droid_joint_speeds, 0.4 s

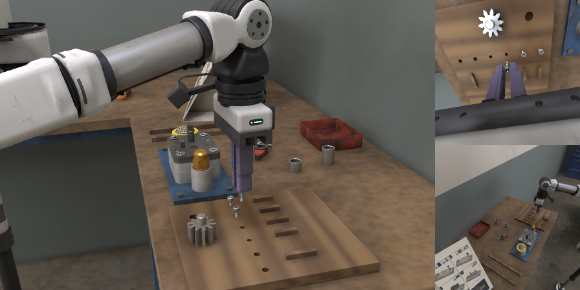R joints 96 96 -75 119 -77 100 -159, 569 -241 93, 0 0 -100, -6 100 0, 10. Torso joints 480. Base. Camera 400 -822 383, 21 91 -36, 97 -24 -3

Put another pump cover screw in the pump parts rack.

[0.02, -0.09, -0.16, 0.04, -0.15, -0.10, 0.11, 1.00, 0.000, 0.000, 0.000, 0.000]
